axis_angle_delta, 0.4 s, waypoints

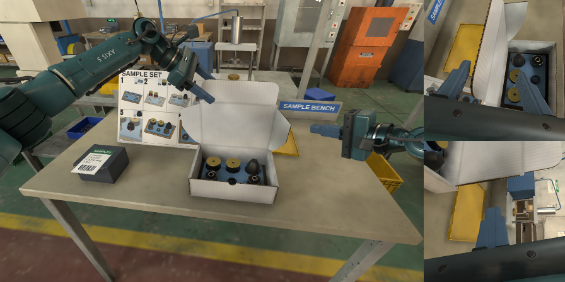R 596 -216 209, 68 67 -30, 21 21 95, 0. L 644 77 287, 23 -72 -66, -95 0 -33, 67. Base. Head 7 36. Camera 116 11 489, 81 10 -58, 12 -99 0

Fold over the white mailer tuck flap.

right position: 0.0 0.0 0.0; gripper: 0.0
left position: 0.1 -0.3 -0.3; rotation: 0.04 0.02 -1.00 0.5; gripper: 2.7
base: 0.0 0.0 0.0
